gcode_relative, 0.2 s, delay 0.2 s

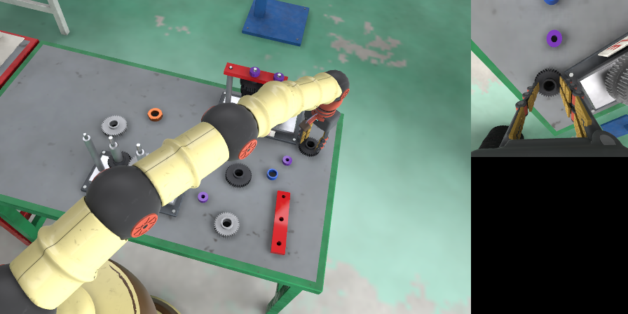R 773 -426 39, 5 -3 -100, 49 87 0, 49. Base. Camera 31 -310 1007, 53 9 -85, 28 -96 7

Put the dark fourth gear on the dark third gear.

G91 G1 X-0.2 Y0.4 Z-0.1
